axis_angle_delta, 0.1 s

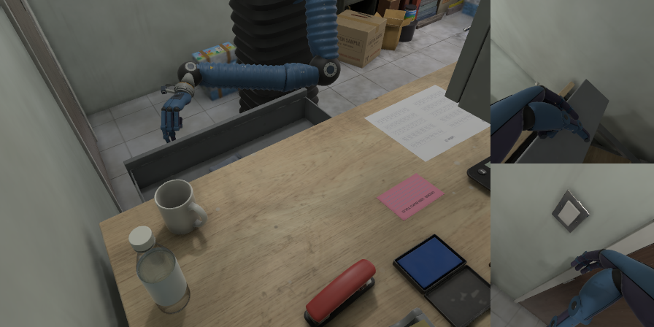R 844 87 516, 0 0 -100, 100 0 0, 116, tips 15 -27 139, 23 111 142, 6 111 142, -11 112 137. L 704 476 71, 39 44 -81, -55 -59 -59, 13, tips 17 -21 144, 15 -64 142, 6 -34 80, -9 -32 70. Camera 849 1356 777, -29 -65 -71, -87 48 -9

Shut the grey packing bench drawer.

right position: 0.0 0.0 0.0; rotation: 0.85 -0.50 0.16 0.1
left position: 0.0 0.2 -4.1; rotation: 0.60 -0.58 0.55 8.2; gripper: 1.3; thumb: -0.1 0.2 -0.1; index: 0.0 -0.1 0.0; middle: 0.0 0.1 0.1; ring: 0.0 0.0 0.0
